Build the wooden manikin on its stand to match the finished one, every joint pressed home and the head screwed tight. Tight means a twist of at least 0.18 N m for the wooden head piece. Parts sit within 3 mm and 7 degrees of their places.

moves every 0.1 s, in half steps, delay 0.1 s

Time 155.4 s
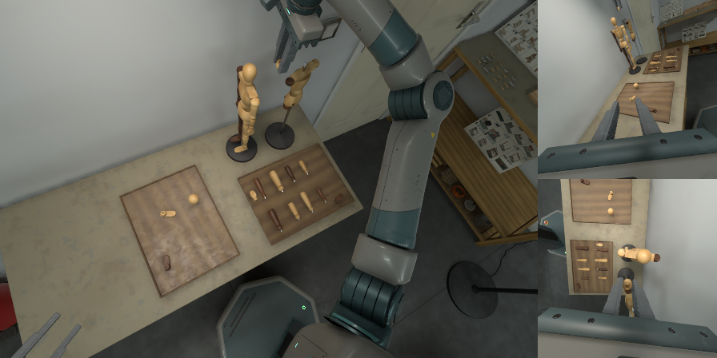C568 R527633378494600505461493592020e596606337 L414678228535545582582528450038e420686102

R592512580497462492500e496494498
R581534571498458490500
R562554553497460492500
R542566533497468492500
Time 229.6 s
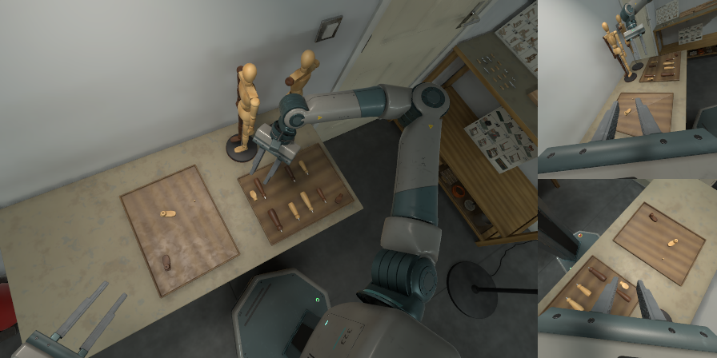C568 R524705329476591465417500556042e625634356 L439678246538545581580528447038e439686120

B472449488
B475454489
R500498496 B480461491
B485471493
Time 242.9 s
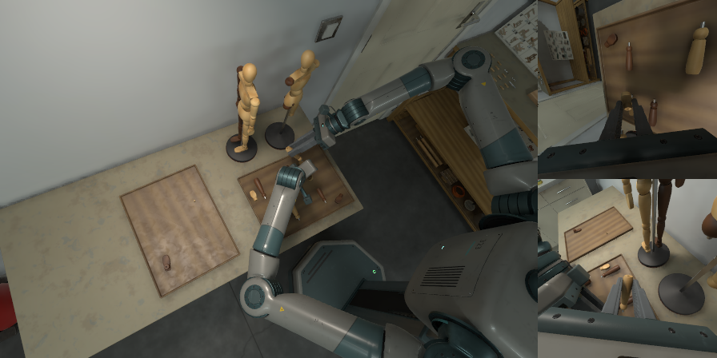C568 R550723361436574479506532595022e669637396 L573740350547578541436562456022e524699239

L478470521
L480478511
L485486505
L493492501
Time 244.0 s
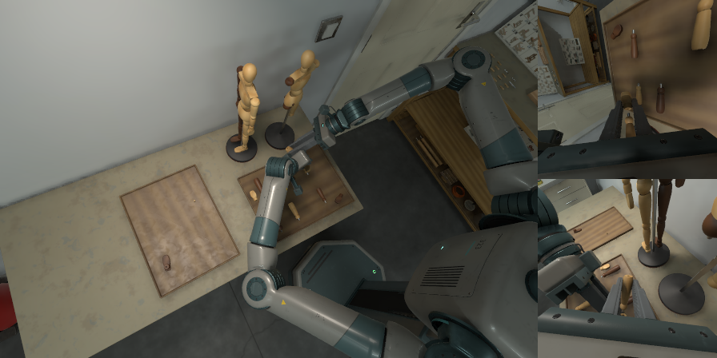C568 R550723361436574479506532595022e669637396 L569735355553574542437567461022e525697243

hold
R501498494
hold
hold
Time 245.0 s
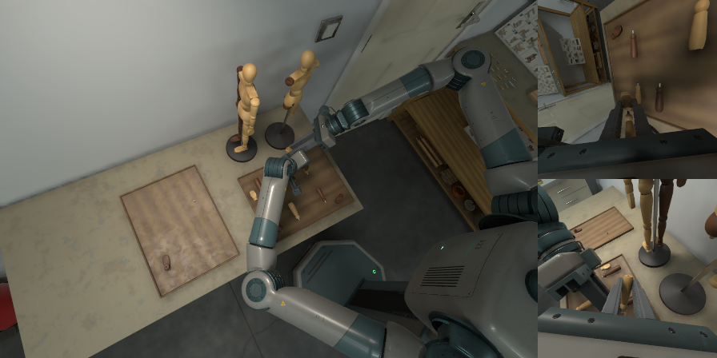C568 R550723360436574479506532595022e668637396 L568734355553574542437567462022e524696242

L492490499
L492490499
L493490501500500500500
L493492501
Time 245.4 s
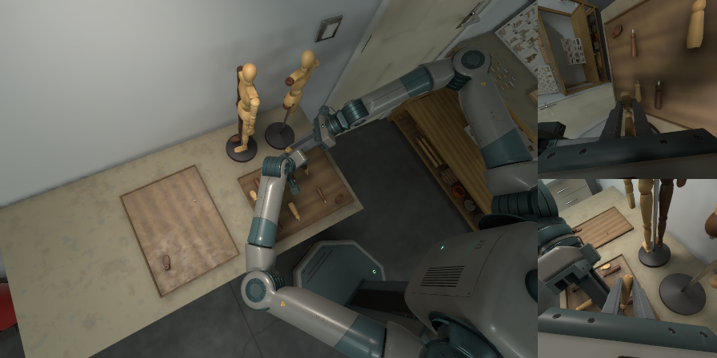C568 R550723360436574479506532595022e668637396 L566733355553573542437568462022e524695242

L493492501
L493492501
L493492501
L494492499
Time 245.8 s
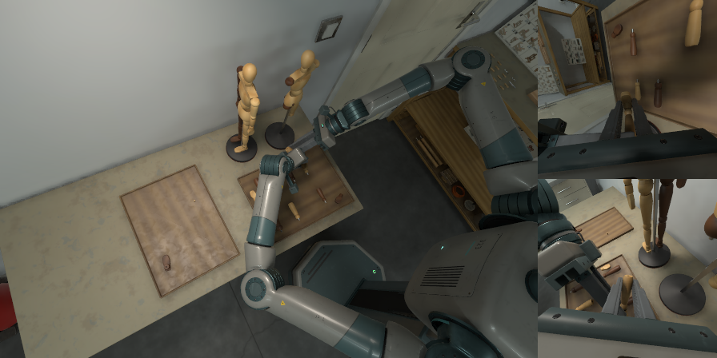C568 R550723360436574479506532595022e668637396 L565732356554574541437568462022e524695243

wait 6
L496494500
hold
hold
L496494498
hold
hold
L496494498500498500509
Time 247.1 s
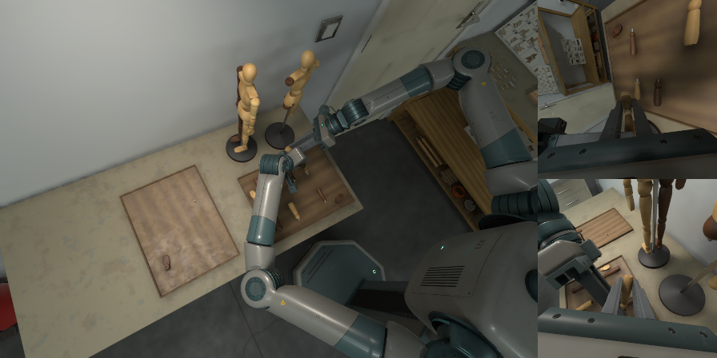C568 R550722360436574479506532595022e668637396 L565731356554574541437567462022e524694243

hold
L498496499500500500509
hold
L501496498500500500509
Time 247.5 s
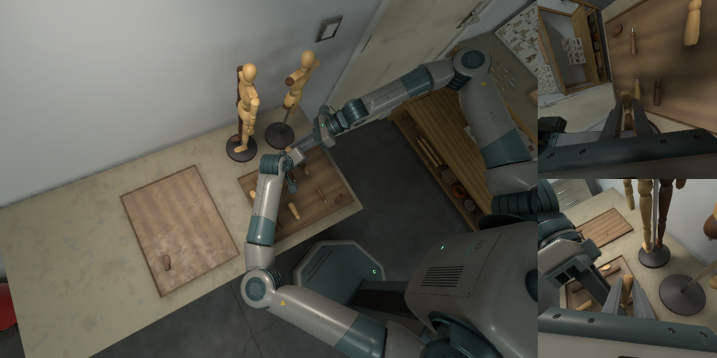C568 R550722360436574479506532595022e668637396 L565731356554574541437567461023e523694243

L501496498
L503498497
hold
hold
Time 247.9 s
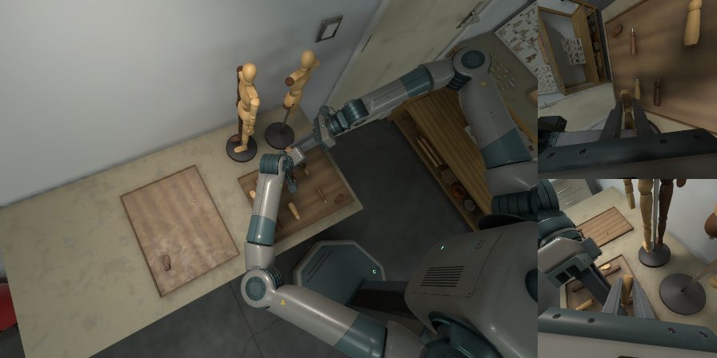C568 R550723360436574479506532595022e668637396 L565731356554574541437567461022e524694244

hold
L502498496502500501526
hold
hold
L501498498
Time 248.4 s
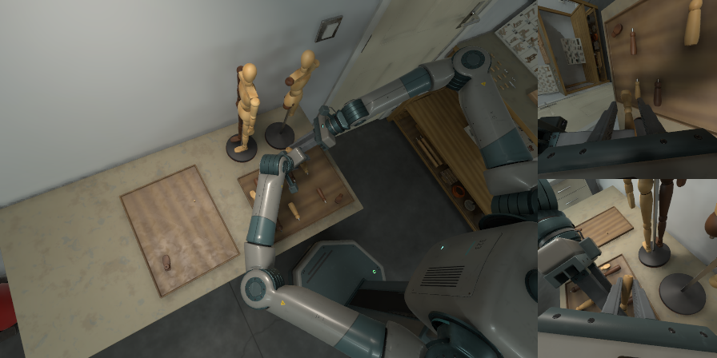C568 R550723360436574479506532595022e668637396 L565731356553574542437567461048e523694243

L499496497
R501498498 L498494495
R503502499 L489482489
R506506502 L477468477498498499500
R515510511499498502500e512506503 L463452465494494498500
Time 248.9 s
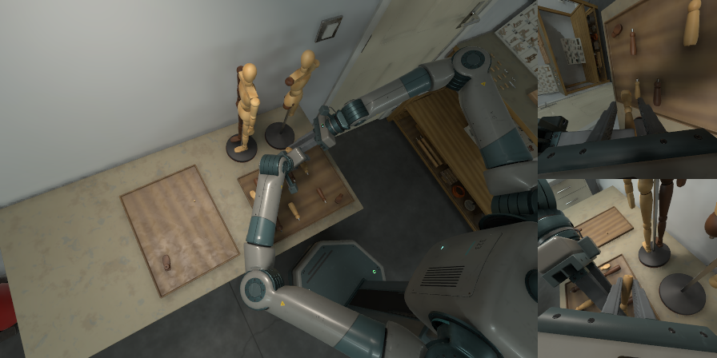C568 R550723360436574479506532595022e668638396 L564731355553574542437567462048e523694243

R527514524499496506500 L452442449489486495500
R538512544500492511500e564544514 L448442439480474491500
R549510564497486516500e595594517 L452452429472464490500
R558508579498482521500e616626513 L458462430466456488500
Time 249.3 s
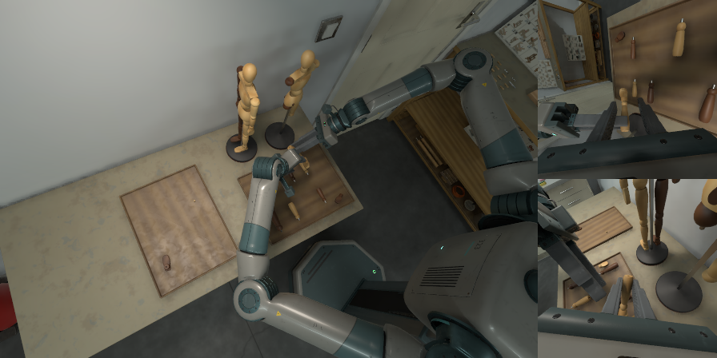C568 R554725364435572478503532595022e673640397 L557722348552575541442567453048e518689236

R559506586496480524500e618634503 L465474433466454488500
R558504588497480527500 L470480437466454488500
R553502590499478532500 L473486441466452488500
R545500593501476539500 L474488443466450488500
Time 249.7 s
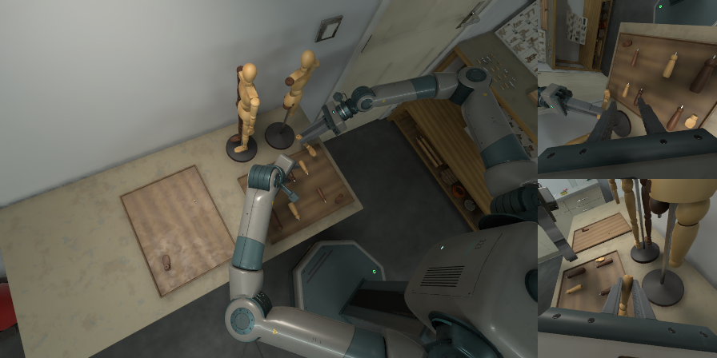C568 R563727378429564469489534593022e692660399 L551717337547579540462559428048e513684227

R538498594500474546500 L477492447465448490500
R525498593501474555500 L478494449465446490500
R512500590503474564500 L480498450465444490500
R491502572506478568500 L481502453465442490500
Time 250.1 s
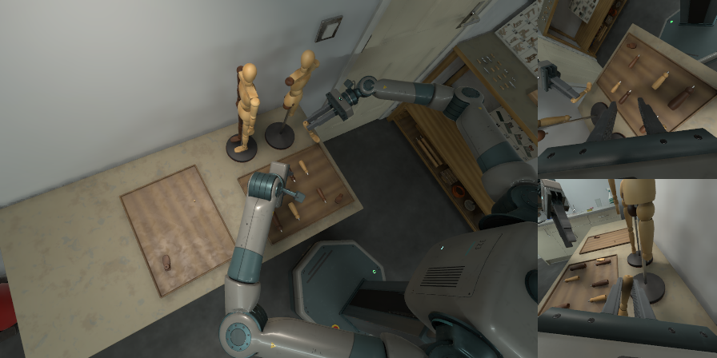C568 R569727395422546457468529590022e700678395 L547716328540584537490544411048e511679220

R475502554506482568500 L482506455467442490500
R456504527506488563500 L483508458467440490500
R439506505506490557500 L484508461467436490500
R430508481506494542500 L487512464468434493500
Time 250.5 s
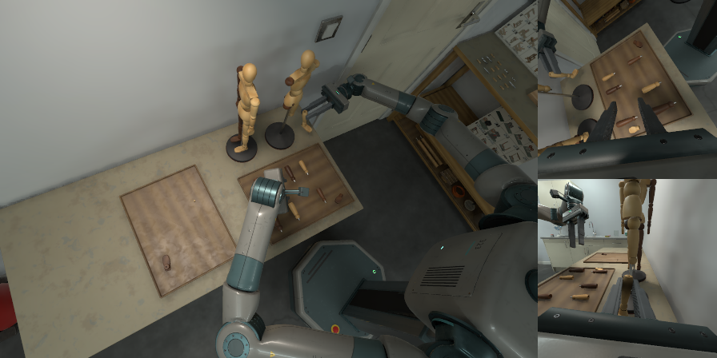C568 R566728406416515448449512585022e687696388 L543717321534588533524525406048e509677216

R430510466505496524500 L488516467467432495500
R440506462502498510500 L490518472469432496500
R454502465 L491518475469430496500
R469500476 L492522477471430496500
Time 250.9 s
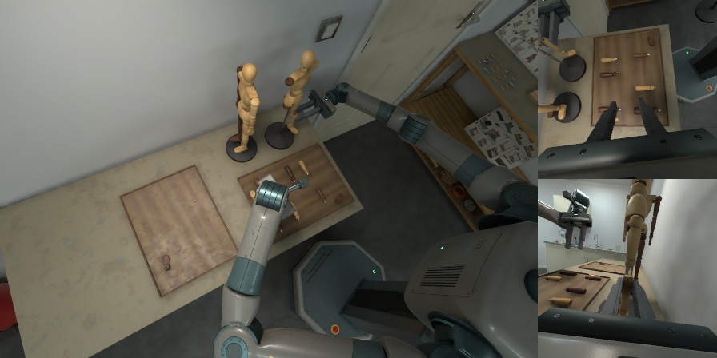C568 R556730403416500446446500584022e670702382 L541720315526593527560507420048e508675215

R479500482 L492524477473428497500
L493526480474428500500
L495528481476428501500
R500496496 L496528483478428501500
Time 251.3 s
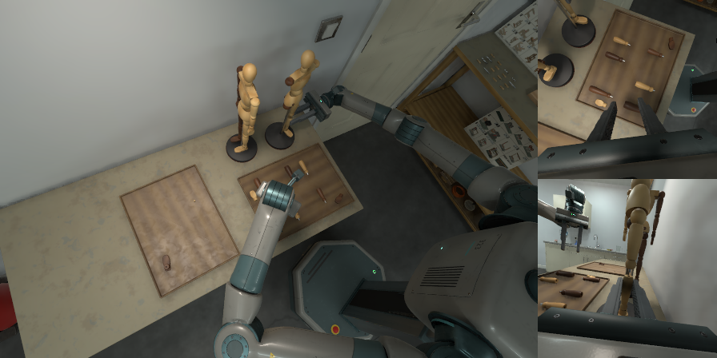C568 R551730400416500446446500584022e667703381 L539724312518596521587495451048e509674216

L498530484479428504500
L500530485481428505500
L502532486482426506500
L502532490484426506500
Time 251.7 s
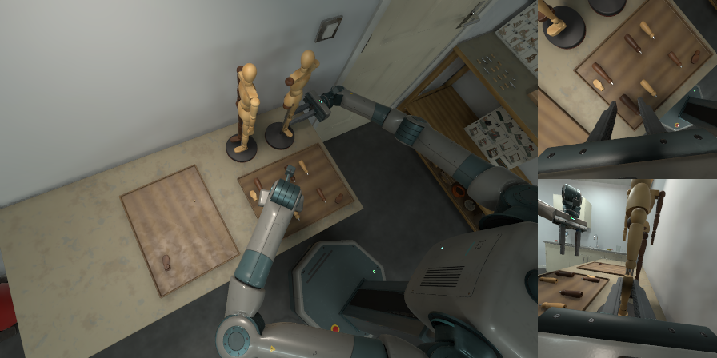C568 R551730400416500446446500584022e667703381 L539729309509599514599492492048e509676219

L499532491485428509500
L499538493488438508500
L501544494491450507500
L500544496493466506500
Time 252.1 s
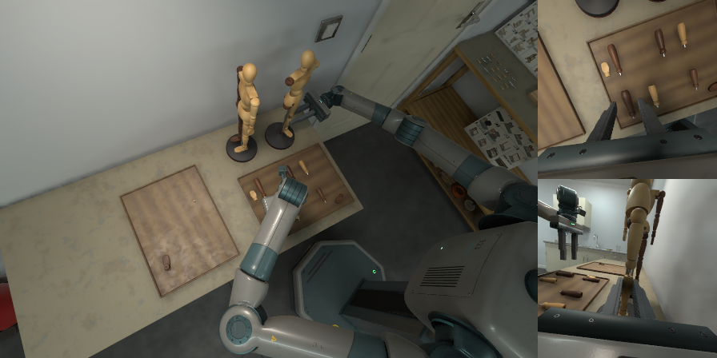C568 R551730400416500446446500584022e667703381 L539735308501600507594497534048e511679223

L501538498
L501526498499492502500
hold
hold
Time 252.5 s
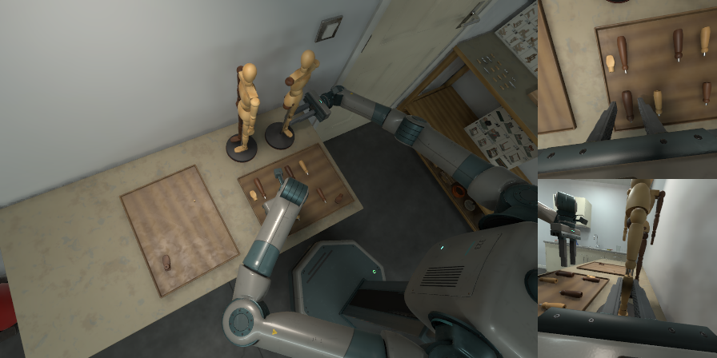C568 R551730400416500446446500584022e667703381 L539742308498600504588500547048e512682225

hold
hold
R502496496
R502492496499502502500
R501488498
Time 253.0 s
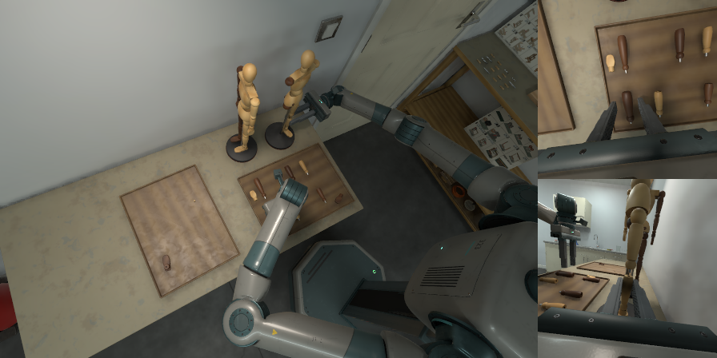C568 R551730400416500446446500584022e667703381 L539743307498600504588500548048e513683225

R503488499
R503488499
R502488496
R502488496
